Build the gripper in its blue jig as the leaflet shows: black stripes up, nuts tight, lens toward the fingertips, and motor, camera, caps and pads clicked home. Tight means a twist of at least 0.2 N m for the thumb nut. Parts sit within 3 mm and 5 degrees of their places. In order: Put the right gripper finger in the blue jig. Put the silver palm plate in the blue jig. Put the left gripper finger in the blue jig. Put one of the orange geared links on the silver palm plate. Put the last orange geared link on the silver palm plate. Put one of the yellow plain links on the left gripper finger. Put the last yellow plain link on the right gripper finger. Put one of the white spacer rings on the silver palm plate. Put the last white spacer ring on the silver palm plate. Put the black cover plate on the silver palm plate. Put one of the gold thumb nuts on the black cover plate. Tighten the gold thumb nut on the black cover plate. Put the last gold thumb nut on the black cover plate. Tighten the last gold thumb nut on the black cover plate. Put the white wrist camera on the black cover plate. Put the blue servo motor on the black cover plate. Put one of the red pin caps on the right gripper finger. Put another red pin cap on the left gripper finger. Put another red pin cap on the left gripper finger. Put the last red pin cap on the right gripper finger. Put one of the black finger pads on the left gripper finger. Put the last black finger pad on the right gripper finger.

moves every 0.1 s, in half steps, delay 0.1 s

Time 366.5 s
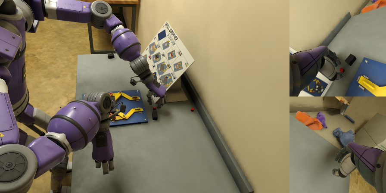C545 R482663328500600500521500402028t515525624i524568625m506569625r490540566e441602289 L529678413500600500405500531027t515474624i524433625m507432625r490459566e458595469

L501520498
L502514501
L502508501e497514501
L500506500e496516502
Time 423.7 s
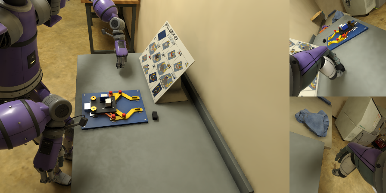C545 R442663319499600500479500402028t515525624i524568625m506569625r490540566e389602301 L481671479500600499467501594016t515469624i524437625m506438625r490458556e426589545

L541496400499506497500
L540496401500508500500t501474490i498514495r500499500e588516456
L539496403500508500500e588510448
L538496408498506499500
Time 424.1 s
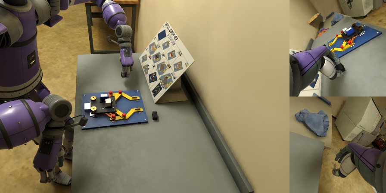C545 R442663319500600500479500402028t515525624i524568625m506569625r490540566e389602301 L489671460500600499472501596016t515469624i524437625m506438625r490457556e440592538

L537496409498506499500
L539494403498508499500
L536496404498508499500
L534500414499506497500e557506430
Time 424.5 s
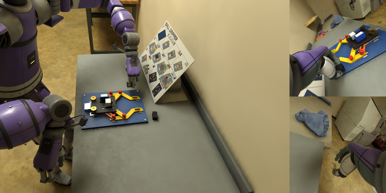C545 R442663319500600500479500402028t515525624i524568625m506569625r490540566e389602301 L498670439500600498477502597016t514469624i524438625m506438625r490457556e457595525

L529506432501504498500
L519512457500504500500
L510516482
L503510495
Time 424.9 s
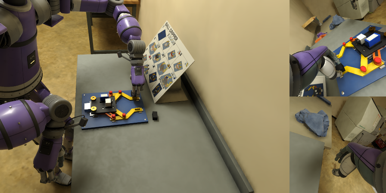C545 R442664319499600500479500402028t515525624i524568625m506569625r490540566e389602301 L503672426500600499480501598016t514469624i524438625m506438625r490457556e467597512

hold
L500500500499500497500
hold
L499500502500500500500
